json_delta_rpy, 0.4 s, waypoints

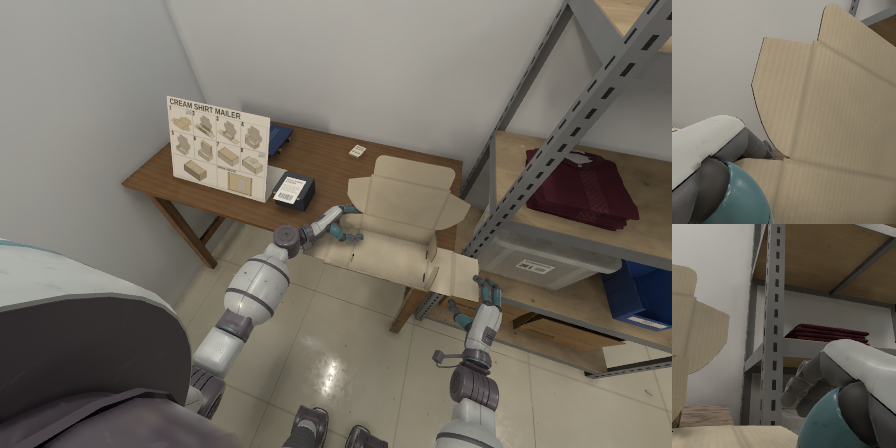R 508 -238 11, 83 25 -50, 55 -44 71, 84, tips 21 6 154, 30 110 155, 6 111 154. L 620 119 25, 26 -84 -47, -90 -2 -44, 43, tips 28 -31 152, 30 -95 155, 5 -93 154. Base. Camera 101 24 756, 56 20 -80, 33 -94 0

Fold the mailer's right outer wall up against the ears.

{"right": {"position": {"x": 25.6, "y": 1.1, "z": 25.4}, "rotation": {"roll": -0.1, "pitch": 0.2, "yaw": 0.0}, "grip": 0.70, "thumb": {"thumb_x": 0.0, "thumb_y": -0.1, "thumb_z": 0.0}, "index": {"index_x": 0.0, "index_y": -0.2, "index_z": 0.0}, "middle": {"middle_x": 0.0, "middle_y": -0.1, "middle_z": 0.0}}, "left": {"position": {"x": -1.3, "y": -1.4, "z": -5.7}, "rotation": {"roll": 0.2, "pitch": 0.0, "yaw": -0.2}, "grip": 0.42, "thumb": {"thumb_x": -6.2, "thumb_y": 7.8, "thumb_z": 1.0}, "index": {"index_x": 0.1, "index_y": 2.5, "index_z": -0.1}, "middle": {"middle_x": 0.1, "middle_y": 0.8, "middle_z": -0.1}}, "base": {"forward": 0.2, "left": 0.2, "turn_left": 0.1}}
